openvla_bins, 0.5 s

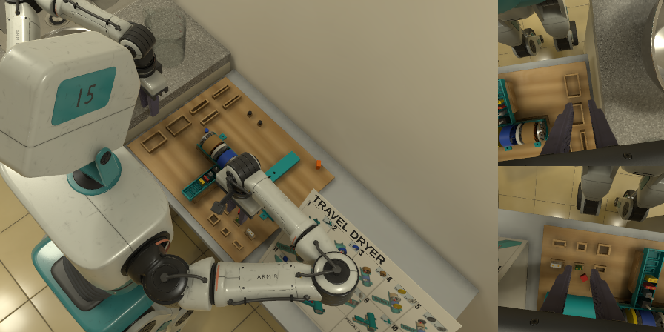R -32 125 1294, -8 45 89, -68 -67 28, 34. L -268 -160 1328, -7 46 89, -68 -67 29, 28. Base. Camera 1279, 7 -46 -89

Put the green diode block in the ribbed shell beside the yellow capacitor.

130 134 134 128 128 128 67 128 128 128 128 128 128 55 128 128 128
